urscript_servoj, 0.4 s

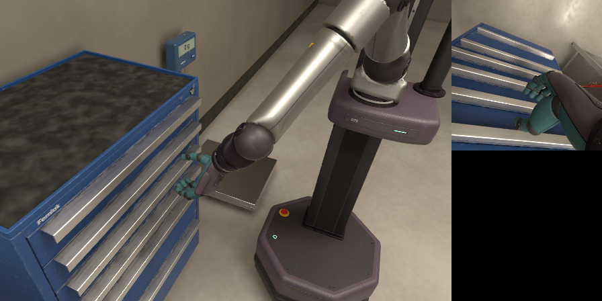R joints 14 52 -16 87 -45 35 -57, 491 -380 131, -21 -94 -26, 26 20 -94, 49, tips 15 15 124, 21 78 125, 4 79 125, -12 79 122, -27 81 109. Torso joints 680. Camera 1016 -75 659, -74 -29 -61, -40 92 5
servoj([0.2411, 0.9086, -0.2791, 1.5247, -0.7770, 0.6060, -0.9883])
rq_move(125)
set_thumb([0.015, 0.015, 0.124])
set_index([0.021, 0.078, 0.125])
set_middle([0.004, 0.079, 0.125])
set_ring([-0.012, 0.079, 0.122])
set_little([-0.027, 0.081, 0.109])
set_torso([0.680])

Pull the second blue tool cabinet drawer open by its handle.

servoj([0.1054, 1.1555, -0.4559, 1.4815, -0.9894, 0.5162, -0.8681])
rq_move(124)
set_thumb([0.015, 0.014, 0.124])
set_index([0.021, 0.079, 0.125])
set_middle([0.004, 0.078, 0.125])
